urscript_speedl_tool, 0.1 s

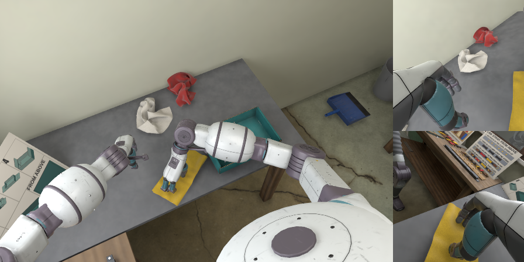R -123 1246 512, 0 100 1, -57 1 -82, 52, tips 21 22 153, 30 94 154, 6 94 154. L -294 1145 577, 8 100 2, 24 0 -97, 56, tips 21 -20 153, 30 -96 154, 6 -96 154. Base. Camera 2007, -3 85 52, 100 4 0

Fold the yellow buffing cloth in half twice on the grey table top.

speedl(in_tool([0.002, -0.001, -0.006, 0.00, 0.00, 0.00]), a=5) # right
rq_move(143) # right
set_thumb([0.000, 0.000, 0.000]) # right
set_index([-0.002, 0.006, 0.009]) # right
set_middle([0.000, 0.000, 0.000]) # right
speedl(in_tool([0.001, 0.010, 0.004, 0.03, -0.05, 0.05]), a=5) # left
rq_move(134) # left
set_thumb([-0.001, 0.011, 0.000]) # left
set_index([0.000, -0.012, 0.000]) # left
set_middle([0.000, -0.010, 0.001]) # left
set_base([0.000, 0.000, 0.00])
